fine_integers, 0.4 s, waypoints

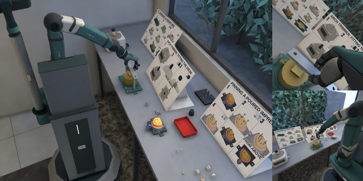R 71 -420 952, 0 0 -100, -1 -100 0, 21, tips 16 28 124, 21 64 125, 4 64 125. Base. Camera -1203 29 1940, 71 -27 -66, -35 -94 0
7078,-42019,95243,31391,-229,-9,2096,1579,2803,12425,2063,6386,12518,411,6412,12544,0,0,0

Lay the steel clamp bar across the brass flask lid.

6998,-41982,95395,31413,-158,0,607,1629,4450,11970,2048,5424,12140,434,5823,12255,2121,1,4
